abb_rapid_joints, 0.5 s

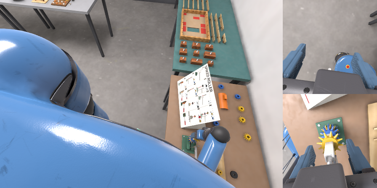R joints 0 -16 118 1 -98 -18, 354 -212 958, 8 2 -100, 31 -95 0, 64. L joints 87 -10 128 24 -106 -58, 182 517 1057, 40 15 -91, 34 -94 0, 94. Torso joints 842. Base. Camera 84 32 1747, 39 23 -89, 51 -86 0
T_ROB_R: MoveAbsJ [0.3,-15.6,118.3,1.3,-98.2,-17.9], vmax, fine, tool0;
T_ROB_R: g_MoveTo 63.9;
T_ROB_L: MoveAbsJ [87.0,-10.2,128.4,23.8,-106.4,-57.7], vmax, fine, tool0;
T_ROB_L: g_MoveTo 94.0;
Set_torso [841.7];
Set_base [0.0,0.0,0.0];

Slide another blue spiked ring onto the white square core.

T_ROB_R: MoveAbsJ [2.2,-18.1,123.0,1.5,-100.4,-19.6], vmax, fine, tool0;
T_ROB_R: g_MoveTo 69.6;
T_ROB_L: MoveAbsJ [87.2,-10.2,128.5,23.9,-106.4,-57.8], vmax, fine, tool0;
Set_base [0.0,-0.1,0.0];
